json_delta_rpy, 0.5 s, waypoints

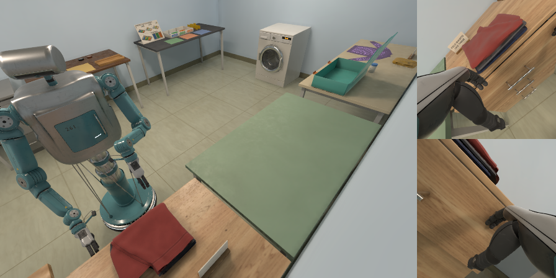R 540 -242 692, 47 0 -88, 88 1 47, 84, tips 15 -3 124, 21 96 125, 4 96 125. L 464 99 883, -14 0 -99, -99 -1 14, 83, tips 15 2 124, 21 -96 125, 4 -96 125. Base. Camera 1231 -15 1745, -58 46 -67, 67 74 -7

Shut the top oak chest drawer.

{"right": {"position": {"x": 13.2, "y": -0.2, "z": 0.6}, "rotation": {"roll": 0.1, "pitch": 0.4, "yaw": -0.1}, "grip": 0.90, "thumb": {"thumb_x": 0.1, "thumb_y": -0.2, "thumb_z": 0.0}, "index": {"index_x": -0.3, "index_y": 0.3, "index_z": -0.3}, "middle": {"middle_x": -0.3, "middle_y": 3.8, "middle_z": -0.3}}, "left": {"position": {"x": 0.6, "y": 0.1, "z": 0.0}, "thumb": {"thumb_x": 0.1, "thumb_y": 0.5, "thumb_z": -0.2}, "index": {"index_x": -0.1, "index_y": -0.1, "index_z": -0.2}, "middle": {"middle_x": -0.1, "middle_y": -0.1, "middle_z": 0.0}}, "base": {"forward": 0.0, "left": 0.2, "turn_left": 0.0}}
